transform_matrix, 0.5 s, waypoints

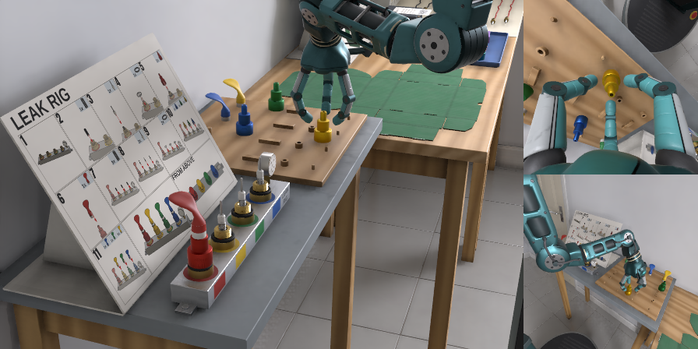R 313 -261 55, 0 1 -100, 9 100 1, 46, tips 0 -32 153, 27 16 153, -27 16 152. Base. Camera 262 1167 605, 11 -90 -43, -99 -12 0
matrix: -0.996 0.085 -0.001 0.313 0.085 0.996 0.006 -0.261 0.001 0.006 -1.000 0.055; gripper: 0.046; thumb: 0.000 -0.032 0.153; index: 0.027 0.016 0.153; middle: -0.027 0.016 0.152
base: 0.000 0.000 0.000

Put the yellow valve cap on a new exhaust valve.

matrix: -0.996 0.085 0.001 0.312 0.085 0.996 0.004 -0.261 -0.001 0.004 -1.000 0.022; gripper: 0.047
